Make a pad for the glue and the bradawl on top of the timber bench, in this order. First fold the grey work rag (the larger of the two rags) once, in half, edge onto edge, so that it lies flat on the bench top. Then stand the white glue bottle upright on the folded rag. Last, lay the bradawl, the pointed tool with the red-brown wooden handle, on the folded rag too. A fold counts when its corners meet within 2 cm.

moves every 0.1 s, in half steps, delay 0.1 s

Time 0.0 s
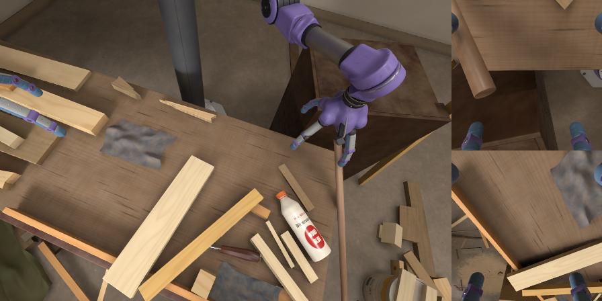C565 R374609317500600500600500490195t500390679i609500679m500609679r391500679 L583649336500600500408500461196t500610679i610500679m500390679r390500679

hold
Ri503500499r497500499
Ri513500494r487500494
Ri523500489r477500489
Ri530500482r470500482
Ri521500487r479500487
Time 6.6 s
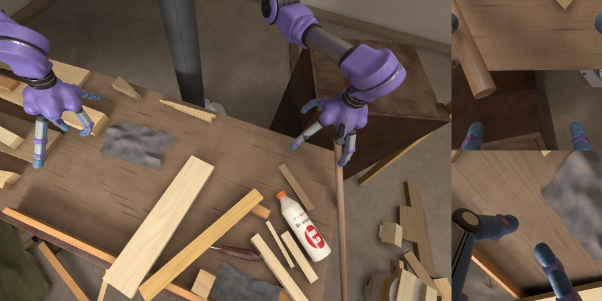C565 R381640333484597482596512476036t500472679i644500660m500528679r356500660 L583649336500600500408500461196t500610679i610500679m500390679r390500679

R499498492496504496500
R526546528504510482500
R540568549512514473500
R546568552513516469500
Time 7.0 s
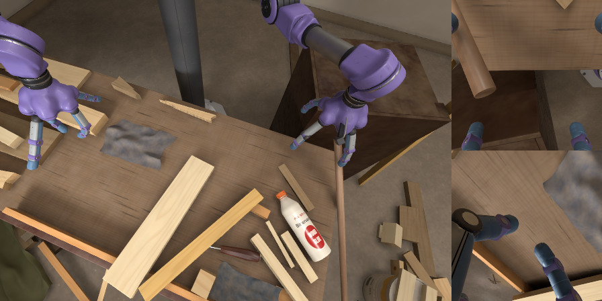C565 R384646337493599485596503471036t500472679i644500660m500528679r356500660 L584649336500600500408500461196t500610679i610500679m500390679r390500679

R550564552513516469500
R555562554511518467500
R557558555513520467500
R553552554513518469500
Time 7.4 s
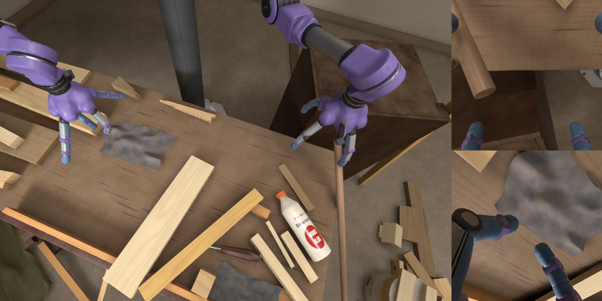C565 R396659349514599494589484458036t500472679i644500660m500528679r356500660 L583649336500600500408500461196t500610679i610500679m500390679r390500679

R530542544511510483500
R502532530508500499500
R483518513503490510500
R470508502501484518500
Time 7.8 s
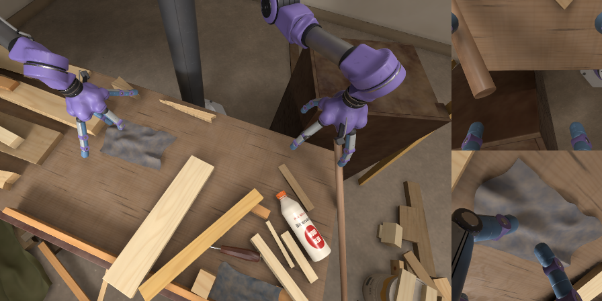C565 R399666356519598499588483455036t500472679i644500660m500528679r356500660 L583649336500600500408500461196t500610679i610500679m500390679r390500679

R466502499500484522500
R468500497500484522500
R474498496500486520500
R480498496499490516500
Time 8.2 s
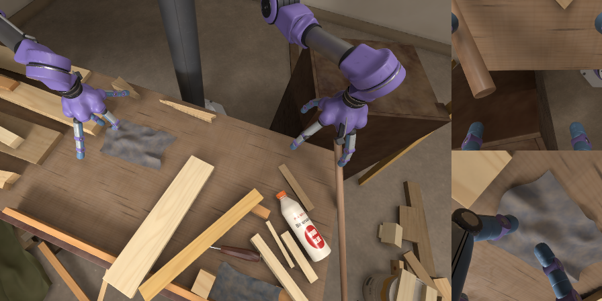C565 R392666355504600500594496466036t500472679i644500660m500528679r356500660 L583649336500600500408500461196t500610679i610500679m500390679r390500679

R488498497499494510500
hold
hold
R500518500
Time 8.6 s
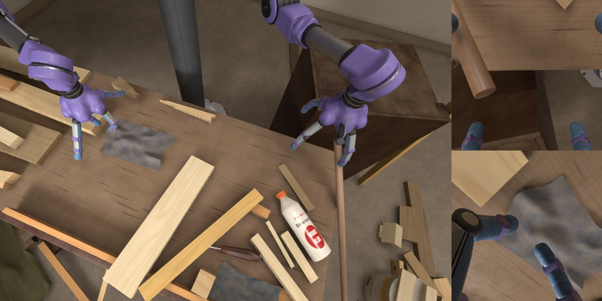C565 R390666355500600500595500468036t500472679i644500660m500528679r356500660 L583649336500600500408500461196t500610679i610500679m500390679r390500679

R498538498
R500546500
R500542500
R500538502
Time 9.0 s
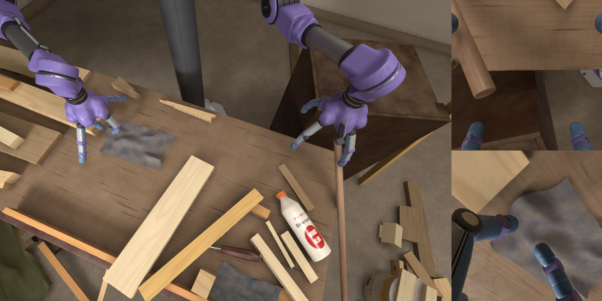C565 R390674354500600500595500468036t500472679i644500660m500528679r356500660 L583649336500600500408500461196t500610679i610500679m500390679r390500679

R500534500
R500530500
R500526500
R500516500
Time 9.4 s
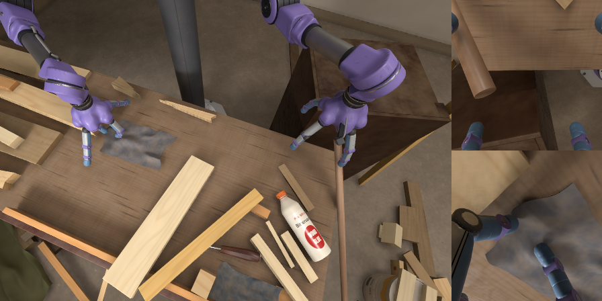C565 R390681355500600500595500468036t500472679i644500660m500528679r356500660 L583649336500600500408500461196t500610679i610500679m500390679r390500679

hold
R500500500
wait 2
R500502500
R500506500
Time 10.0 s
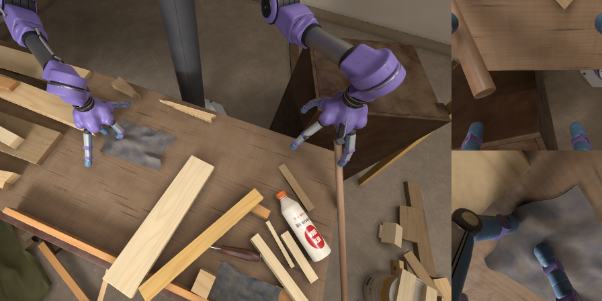C565 R390682355500600500595500468036t500472679i644500660m500528679r356500660 L583649336500600500408500461196t500610679i610500679m500390679r390500679

R500508500
R500510500
R500510500t500499500
hold
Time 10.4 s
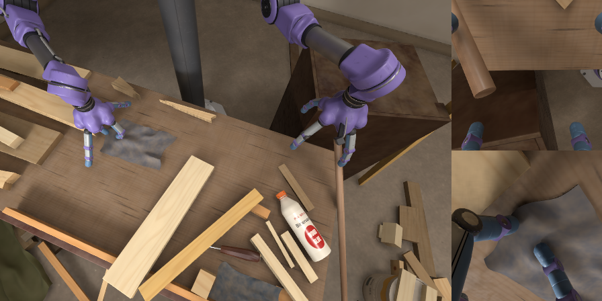C565 R390682354500600500595500468035t500473679i644500660m500527678r356500660 L583649336500600500408500461196t500610679i610500679m500390679r390500679

hold
Rt500499501
Rt500501500i502500498m500498500r498500498
Rt500505498i499500500m500492497r501500500
Rt500513494i497500502m500482491r503500502
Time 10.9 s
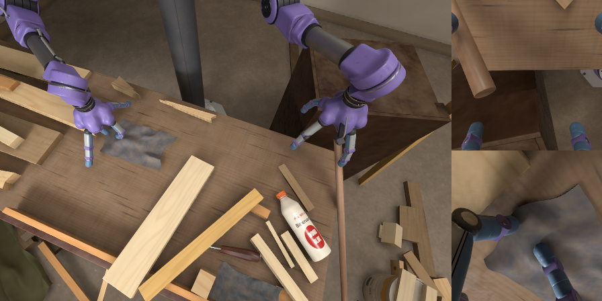C565 R390682354500600500595500468030t500475677i642500661m500524677r358500661 L583649336500600500408500461196t500610679i610500679m500390679r390500679

Rt500520489i495500504m500472483r505500504
Rt500518490i495500504m500475484r505500503
R500504500i496500503m500485491r504500503
R500506500i497500502r502500502
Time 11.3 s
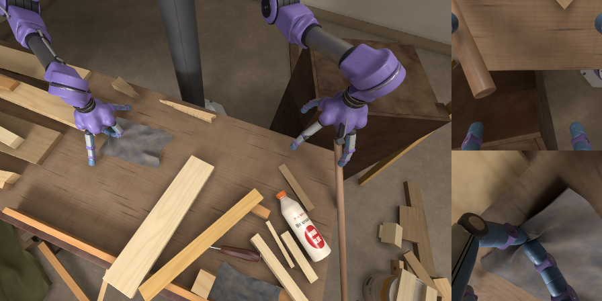C565 R390684354500600500595500468000t500488672i633500668m500508669r370500670 L583649336500600500408500461196t500610679i610500679m500390679r390500679

R500506500t500511494i497500502m500486491
R500506500t500512493m500485491r501500500
R500508500t500514493i497500502m500484491r502500501
Rt500515493m500483491r504500503
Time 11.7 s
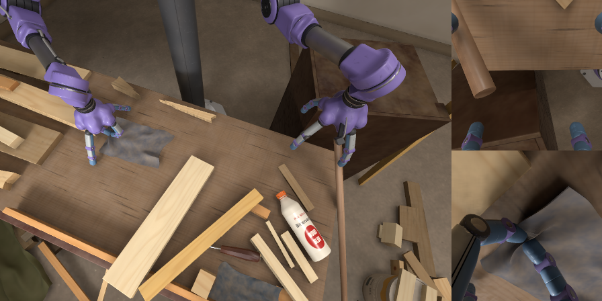C565 R390684354500600500595500468000t500487673i630500671m500506668r371500671 L583649336500600500408500461196t500610679i610500679m500390679r390500679

Rt500517492m500482490r506500503
Rt500518491m500481489r503500502
Rt500519489m500479487
Rr502500501
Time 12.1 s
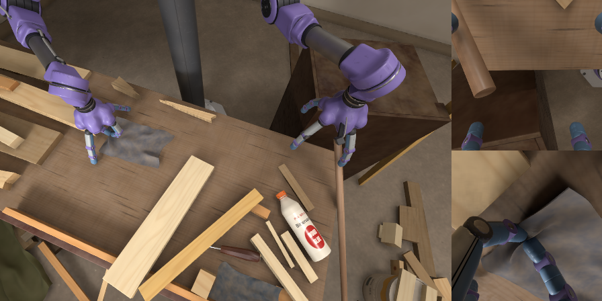C565 R390683354499600500595500468000t500488676i628500672m500507672r375500673 L583649336500600500408500461196t500610679i610500679m500390679r390500679

Rr501500500
Rm500477484
Rr501500500
R498512502r504500502
R502494502t500518488r504500502
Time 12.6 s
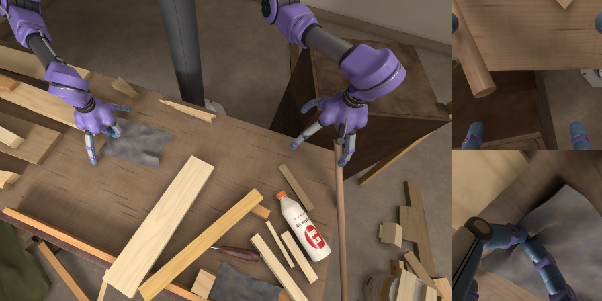C565 R390683354500600500595500468000t500488675i628500672m500508672r377500674 L584649336500600500408500461196t500610679i610500679m500390679r390500679

R506468500r504500502
R518446495
R531438489r502500501
R543444486r502500501
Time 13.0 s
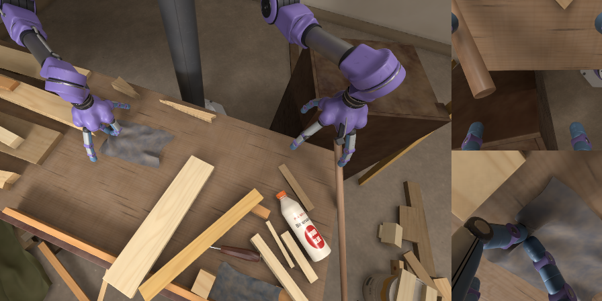C565 R393675354500600500595500468000t500488676i628500672m500507673r381500676 L583649336500600500408500461196t500610679i610500679m500390679r390500679

R549452484
R555462483
R559472481
R562480479
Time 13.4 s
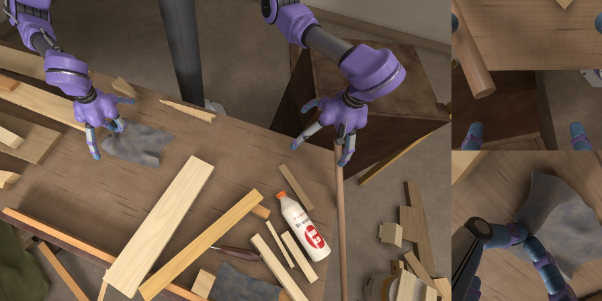C565 R404666350500600500595500468000t500488676i628500672m500507673r383500677 L583649336500600500408500461196t500610679i610500679m500390679r390500679

R566486478
R570494478
R572502478
R570512478
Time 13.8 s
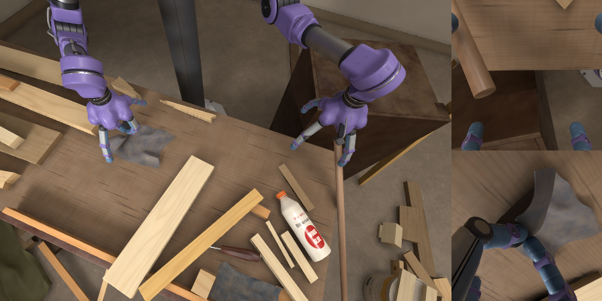C565 R420663345500600500595500468000t500488676i628500672m500507673r383500677 L583649336501600500408500461196t500610679i610500679m500390679r390500679

R568520478
R561526481
R551530484
R539536489
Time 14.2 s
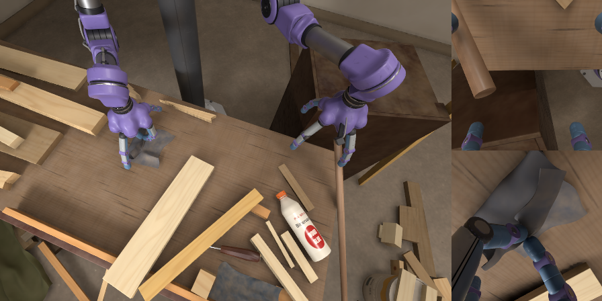C565 R431668341500600501595500468000t500488676i628500672m500507673r383500677 L584649336500600500408500461196t500610679i610500679m500390679r390500679

R531538491
R522540494
R514540495
R506528498
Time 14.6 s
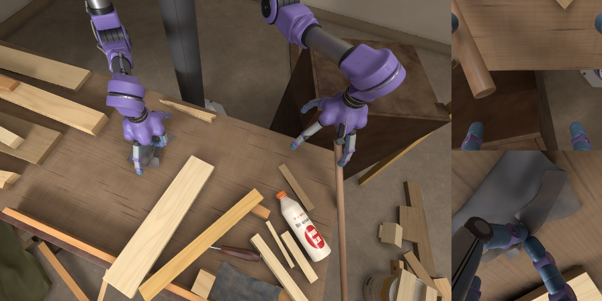C565 R438676339500600500595500468000t500488676i628500672m500507673r383500677 L583649336500600500408500461196t500610679i610500679m500390679r390500679

R502512500
R500502500
hold
hold
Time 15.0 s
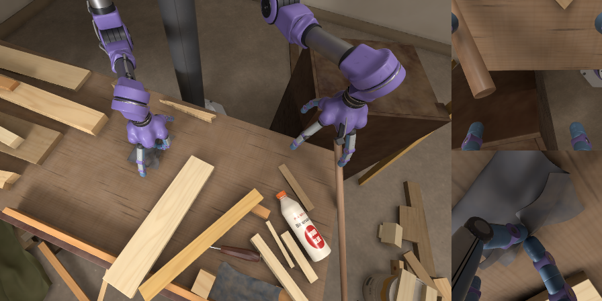C565 R438678339500600500595500468000t500488676i628500672m500507673r383500677 L583649336500600500408500461196t500610679i610500679m500390679r390500679

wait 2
Rt500518488m500478484r500500499
Rt500511493i505500497m500487491r492500495
Rt500498499i509500494m500504501r483500490
Rt500489503i516500488m500515506r477500486
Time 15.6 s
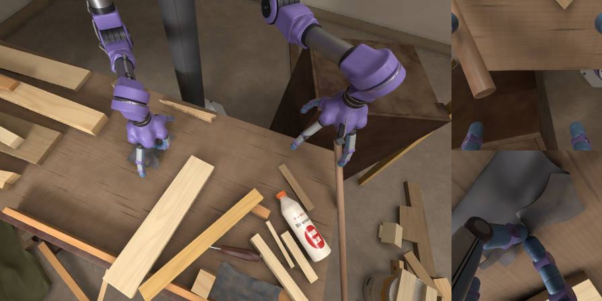C565 R438678339500600500595500468002t500487675i635500667m500509673r371500670 L583649336500600500408500461196t500610679i610500679m500390679r390500679

Rt500488504m500518507r480500486
Rt500491503m500513505r487500490
Rt500497501
Ri505500496m500501500
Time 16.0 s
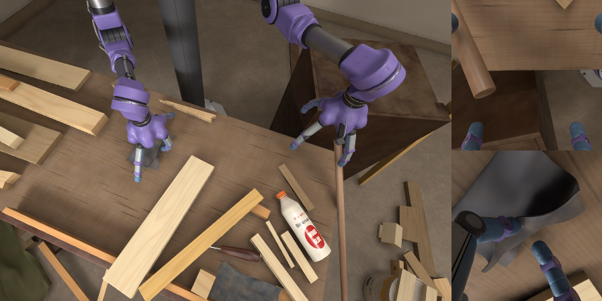C565 R438678339500600500595500468029t500476679i642500661m500524679r355500658 L583649336500600500408500461196t500610679i610500679m500390679r390500679

Rt500501500
Rt500501500
Ri501500499
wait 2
R500480500500500494500t500493500m500507500
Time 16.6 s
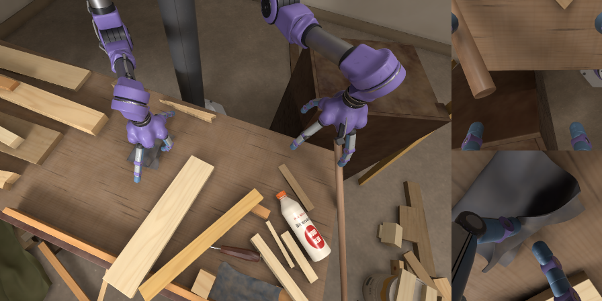C565 R438678339500600500595500468028t500477679i646500658m500524679r354500658 L583649336500600500408500461196t500610679i610500679m500390679r390500679

R500460500497500488500t500481500m500519500
R502448498495500486500t500480500m500520500
R500448498495500484500m500514500
R490454497495500484500
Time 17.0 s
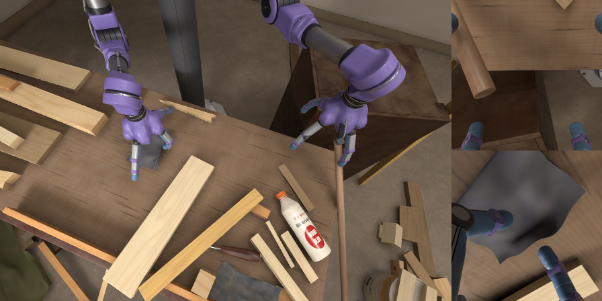C565 R439670339508600497595492468064t500457679i646500658m500541679r354500658 L583649336500600500408500461196t500610679i610500679m500390679r390500679

R474466498497500486500t500499500
R454478500497502488500
R438488501497502488500
R430492504499500490500
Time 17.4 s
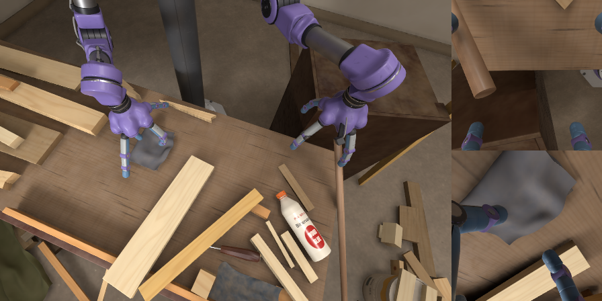C565 R432663339517598493593482468070t500455679i646500658m500545679r354500658 L584649336500600500408500461196t500610679i610500679m500390679r390500679

R430494506499498492500
R440494505499498492500
R454492506500498494500
R472494504
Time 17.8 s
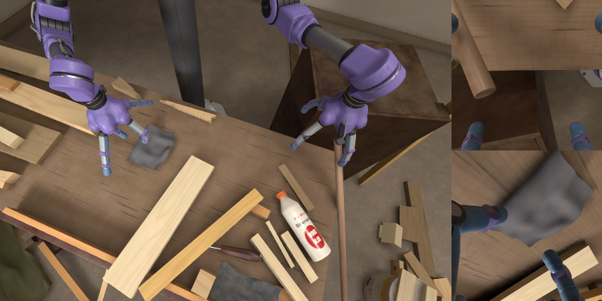C565 R419662340522597492592477469070t500455679i646500658m500545679r354500658 L583649336500600500408500461196t500610679i610500679m500390679r390500679

R488496503
R498498500500500498500
hold
hold
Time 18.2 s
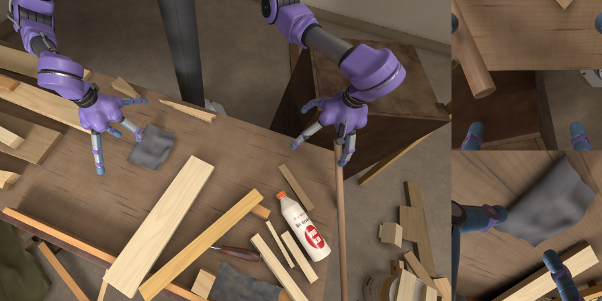C565 R416661340523597492592476469070t500455679i646500658m500545679r354500658 L583649336500600500408500461196t500610679i610500679m500390679r390500679

R498508502506520501500
R498512504510540503500
R502516506514556505500
R502516506517566507500
